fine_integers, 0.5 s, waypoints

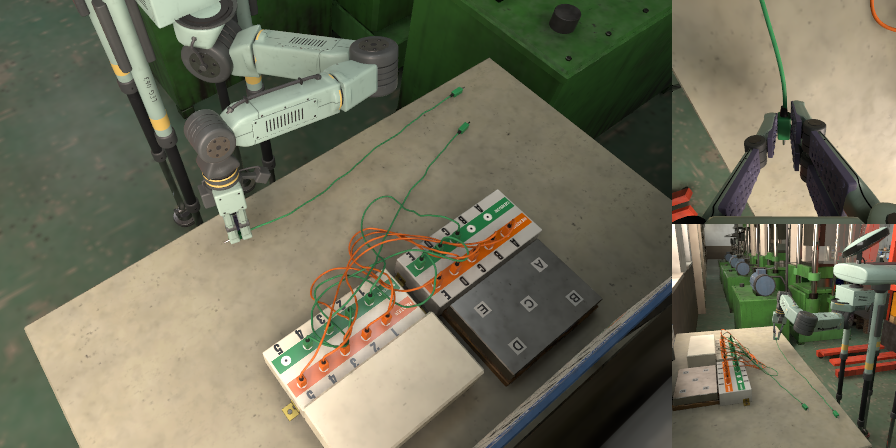R 566 -169 81, 16 -4 -99, 96 -24 17, 13. Base. Camera 1114 -344 1009, -41 32 -86, 60 80 1
56560,-16928,8113,23696,18447,1513,1308,0,0,0

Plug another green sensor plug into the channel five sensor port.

64569,-18639,11535,26947,12066,6910,28,-1,2,0
